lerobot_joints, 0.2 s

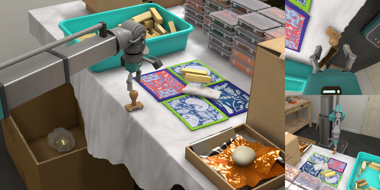R joints 72 185 180 0 -90 73, 313 -804 99, -1 -1 -100, -57 82 0, 55. Torso joints 554. Camera -865 -162 888, 74 -42 -53, -50 -87 -1
{"j1.pos": 71.8, "j2.pos": 184.7, "j3.pos": 179.7, "j4.pos": -0.5, "j5.pos": -89.7, "j6.pos": 73.3, "grip.pos": 79, "t1.pos": 553.9}

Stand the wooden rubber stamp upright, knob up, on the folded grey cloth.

{"j1.pos": 71.7, "j2.pos": 183.8, "j3.pos": 178.8, "j4.pos": -0.2, "j5.pos": -90.1, "j6.pos": 73.4, "grip.pos": 79, "t1.pos": 553.9}
